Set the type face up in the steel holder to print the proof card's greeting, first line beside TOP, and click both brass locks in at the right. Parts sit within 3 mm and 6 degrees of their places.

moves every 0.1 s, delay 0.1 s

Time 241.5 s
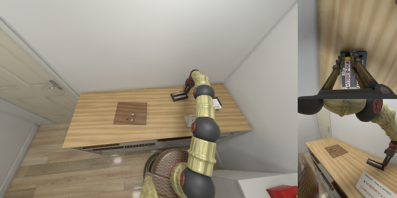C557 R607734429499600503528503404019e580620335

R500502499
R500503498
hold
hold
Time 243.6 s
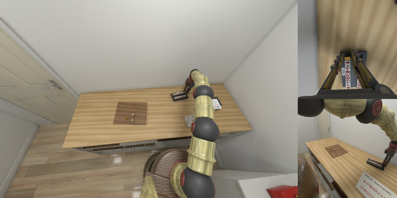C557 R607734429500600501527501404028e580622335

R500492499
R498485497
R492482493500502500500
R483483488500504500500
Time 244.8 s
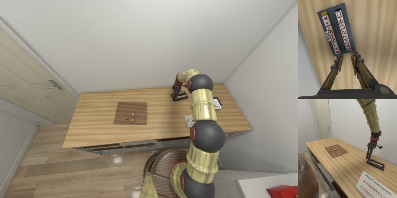C557 R567727408500600502501502400028e561591326

R442498469499511501500
R442498468499511500500
R443498468499511500500
R443498468499511501500
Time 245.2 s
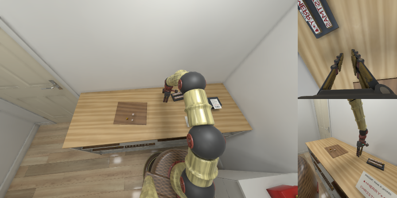C557 R541727395501600501484501401028e547583321

R443498468499511501500
R443497469499511501500
R443498469499511501500
R443498468500511501500
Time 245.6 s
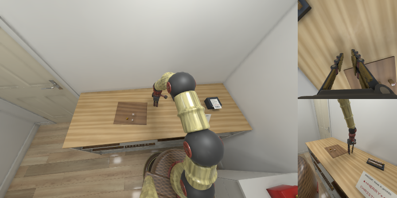C557 R517727382501600501467501405028e533578315

R442498468500511501500
R442498469499511501500
R443498469499511501500
R443498469499511501500
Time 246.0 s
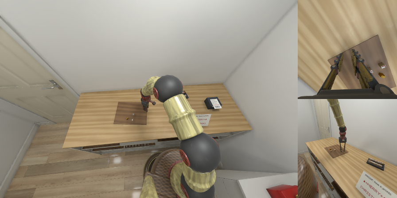C557 R492727369501600501452501412028e519576309

R443498469500511501500
R443499469500511501500
R443500469499511501500
R446500471499510501500
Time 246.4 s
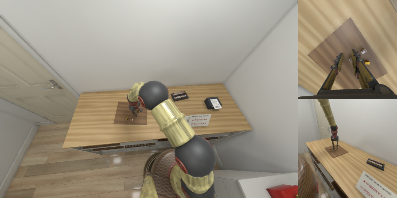C557 R467727356501600501438501422028e506575301

R455499476500508501500
R466499481500506501500
R480499489499504501500
R491498495
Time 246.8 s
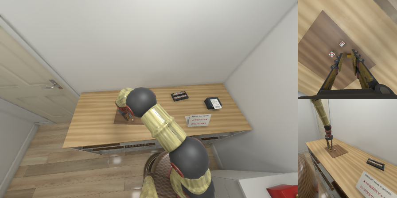C557 R450728347501600501429501429028e496577296

R498498498500501501500
R500498499
R501498499500500501500
hold
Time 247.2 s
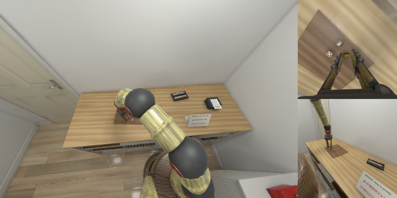C557 R448728346500600500428500430028e494578295

hold
hold
R501501500
R501504500
R501508500
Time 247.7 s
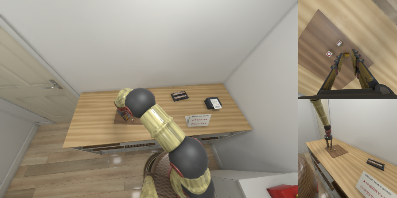C557 R448728346500600500428500430028e494578296

R501510499
R501510499
R500507499500500500485
R500504499
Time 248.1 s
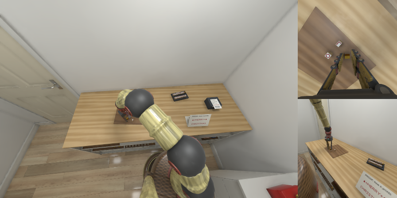C557 R448733346500600500428500430028e493581297

R501502498
hold
R501499498
hold
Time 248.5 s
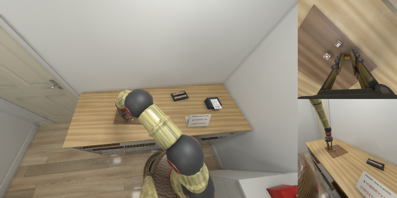C557 R448735346500600500428500430023e493583298

hold
hold
R501499499501500500493
hold
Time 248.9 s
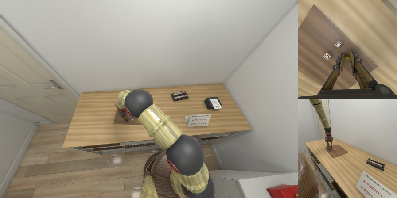C557 R448735346500600500428500430019e492583298

R501499499500500500500
hold
R501499499500500500504
R501498499
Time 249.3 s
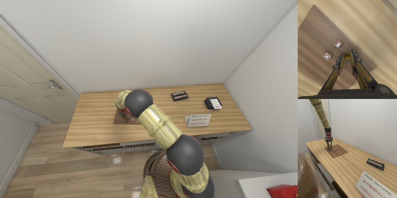C557 R448735347500600500429500430019e492583298

R501496499
R501490499
R501483499
R505478500500499500500
R513476504500498500500
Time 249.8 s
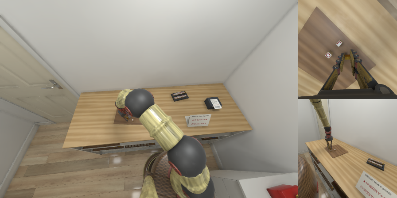C557 R449730346500600500429500430019e494580296

R525481510500496500500
R540488517500493500500
R552494522500490500500
R559497525500489500500
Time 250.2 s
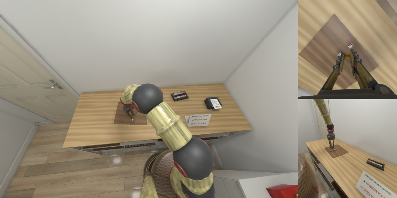C557 R462724352499600500435500424019e501574298

R561498526500489499500
R562498525500489499500
R562498526501488499500
R563498526501488499500
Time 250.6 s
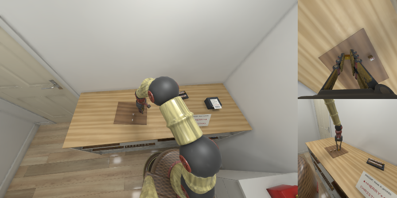C557 R487724364499600499448499414019e515572304

R563498526501488499500
R563498526501489499500
R563498527501489499500
R562498527501488499500
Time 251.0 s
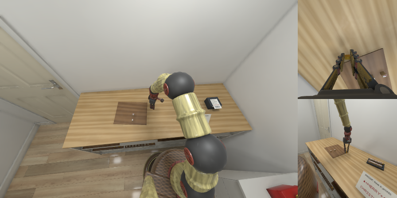C557 R514724375499600500464499407019e529573310

R562499527500488499500
R563499527500488499500
R563498527501488499500
R563498526501489499500
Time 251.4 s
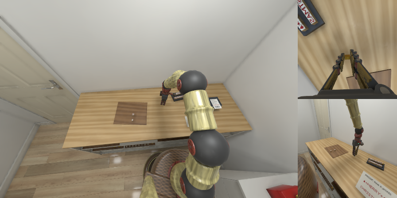C557 R541724387499600499481499402019e544576316

R563498527501489499500
R563498527501488499500
R562499527501488499500
R562499527501488499500
